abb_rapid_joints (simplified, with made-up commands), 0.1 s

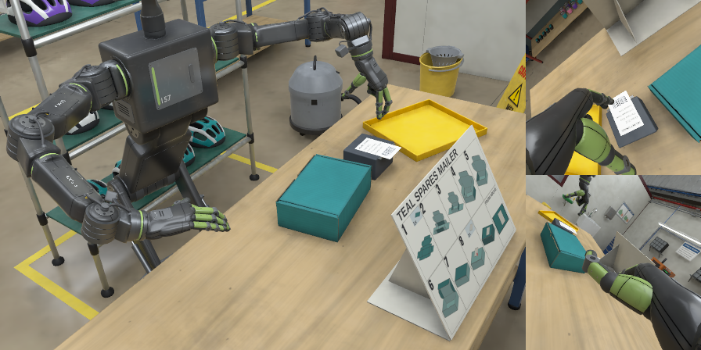R joints 100 54 -120 63 -2 60 83, 578 -281 1023, 18 47 -87, 31 81 50, 22, tips 91 68 74, 21 104 125, 4 106 125, -13 107 122, -29 104 102. L joints 88 66 -72 98 78 -94 46, 481 368 1064, -29 -9 -95, -91 -27 31, 96, tips 15 12 123, 24 -105 124, 6 -106 125, -10 -40 66, -21 -39 60. Torso joints 438. Base. Camera 1369 -731 1768, -65 52 -55, 66 75 -7
T_ROB_R: MoveAbsJ [99.6,54.1,-119.8,62.7,-1.8,60.5,83.1], v10, fine, tool0;
T_ROB_R: g_MoveTo 22.1;
T_ROB_R: Set_thumb [90.8,68.1,73.8];
T_ROB_R: Set_index [20.6,103.9,124.8];
T_ROB_R: Set_middle [4.2,106.5,125.2];
T_ROB_R: Set_ring [-12.9,107.3,121.6];
T_ROB_R: Set_little [-29.2,104.2,101.9];
T_ROB_L: MoveAbsJ [88.4,66.0,-71.5,97.7,77.5,-93.7,46.1], v10, fine, tool0;
T_ROB_L: g_MoveTo 96.0;
T_ROB_L: Set_thumb [14.8,12.2,123.0];
T_ROB_L: Set_index [23.6,-105.4,124.4];
T_ROB_L: Set_middle [6.2,-106.2,125.0];
T_ROB_L: Set_ring [-10.1,-39.9,66.3];
T_ROB_L: Set_little [-21.1,-38.7,59.7];
Set_torso [437.9];
Set_base [0.0,0.0,0.0];

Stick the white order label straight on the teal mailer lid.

T_ROB_R: MoveAbsJ [99.8,54.4,-119.8,63.1,-1.9,60.3,83.2], v300, fine, tool0;
T_ROB_R: g_MoveTo 22.2;
T_ROB_R: Set_thumb [90.8,68.2,73.8];
T_ROB_R: Set_index [20.8,105.6,124.0];
T_ROB_R: Set_ring [-13.0,107.2,121.7];
T_ROB_R: Set_little [-28.4,104.5,102.5];
T_ROB_L: MoveAbsJ [88.4,66.3,-71.5,98.0,77.6,-93.6,46.2], v300, fine, tool0;
T_ROB_L: Set_thumb [14.9,12.3,123.1];
T_ROB_L: Set_index [23.6,-106.3,124.3];
T_ROB_L: Set_middle [6.2,-106.4,124.9];
T_ROB_L: Set_ring [-10.1,-39.9,66.1];
T_ROB_L: Set_little [-20.6,-38.3,59.7];
Set_base [10.6,3.1,-3.8];
